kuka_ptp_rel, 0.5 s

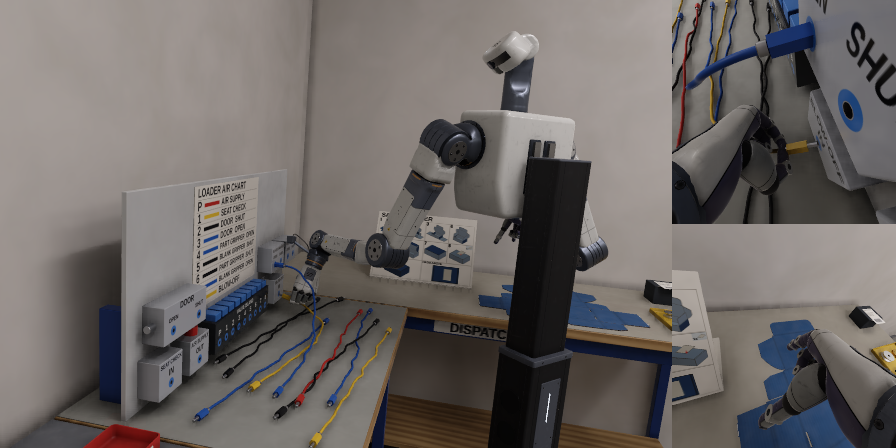R joints -16 23 18 130 -5 -93 83, 390 -461 228, 36 4 -93, 10 -99 0, 72, tips 15 -12 123, 15 105 124, 6 43 74, -10 40 66, -22 39 60. L joints 21 7 -1 65 -21 -92 150, 539 376 30, 43 13 -89, 75 -60 27, 0, tips 17 -40 105, 20 -48 107, 7 -46 63, -10 -44 56, -22 -42 51. Torso joints 936. Base. Camera -928 1198 574, 82 -55 -16, -54 -84 7

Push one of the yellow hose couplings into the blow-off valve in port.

R: PTP_REL {A1 -0.03, A2 0.00, A3 0.05, A4 -0.01, A5 0.04, A6 0.04, A7 -0.01}
R: GRIP(71.6)
L: PTP_REL {A1 0.34, A2 0.01, A3 0.03, A4 0.01, A5 -0.04, A6 -0.29, A7 -0.19}
